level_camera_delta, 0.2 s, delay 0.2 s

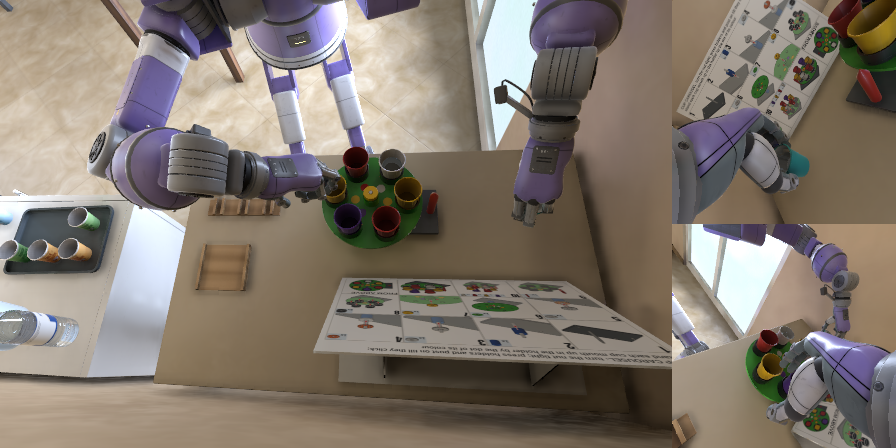R -126 558 283, 0 100 0, 93 0 37, 60, tips 15 9 124, 24 84 126, 6 84 125, -10 40 66. L 264 620 269, 28 96 -9, 37 -3 93, 37, tips 15 -19 124, 24 -70 125, 7 -72 125, -10 -41 62. Camera 721, -12 92 37, 99 13 0

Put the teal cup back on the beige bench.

R500500500t500501500i500500500m500500500r500500500 L520537491499492499486t500497499i500501500m500503499r500500500
